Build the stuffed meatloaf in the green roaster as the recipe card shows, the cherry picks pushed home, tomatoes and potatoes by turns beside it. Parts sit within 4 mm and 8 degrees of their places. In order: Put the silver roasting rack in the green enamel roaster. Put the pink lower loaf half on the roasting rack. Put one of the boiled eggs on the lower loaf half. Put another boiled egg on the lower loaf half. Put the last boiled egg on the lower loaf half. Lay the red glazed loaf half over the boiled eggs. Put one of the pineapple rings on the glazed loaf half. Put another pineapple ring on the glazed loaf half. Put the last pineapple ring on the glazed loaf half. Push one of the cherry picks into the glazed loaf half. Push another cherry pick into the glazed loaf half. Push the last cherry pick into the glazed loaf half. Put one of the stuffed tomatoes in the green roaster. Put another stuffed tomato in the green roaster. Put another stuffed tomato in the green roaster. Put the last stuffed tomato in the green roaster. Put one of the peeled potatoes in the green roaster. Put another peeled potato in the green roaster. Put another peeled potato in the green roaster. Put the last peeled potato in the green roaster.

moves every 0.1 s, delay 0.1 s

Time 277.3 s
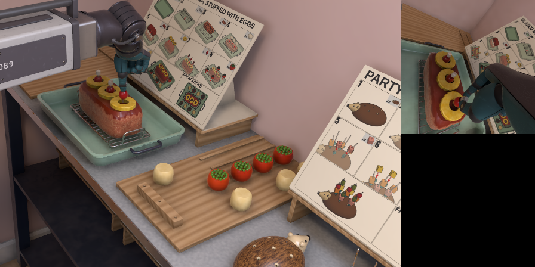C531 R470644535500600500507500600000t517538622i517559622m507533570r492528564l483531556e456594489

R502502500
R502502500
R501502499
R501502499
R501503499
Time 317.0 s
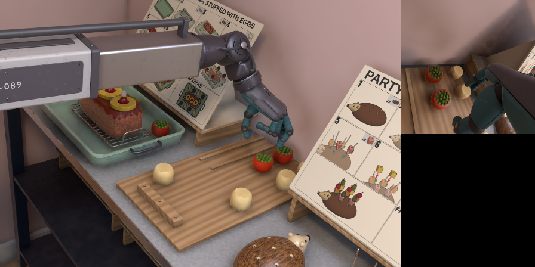C531 R556652504499600495597500476063t515509622i524586623m507586622r492532578l482532570e509602497

R506506506500513500500
R505507505500511500500
R505513506500507500500
R505520506
R504523504
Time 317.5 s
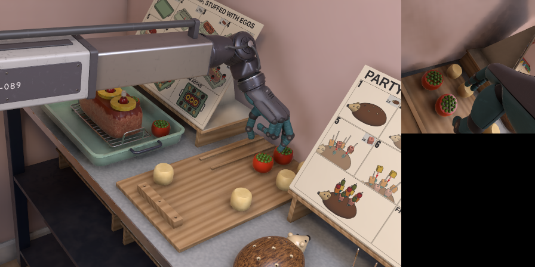C531 R559657508498600496588500453063t515509622i524586623m507586622r492532578l482532570e514605505

R502522501
R500519500500500500500
R500517499
R501514499
R501512499
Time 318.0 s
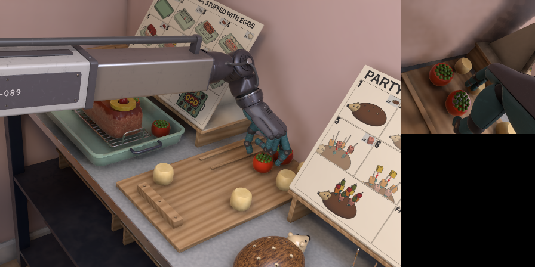C531 R560668509498600495588500453063t515509622i524586623m507586622r492532578l482532570e515615506

R500510500
R500507500
hold
hold
hold
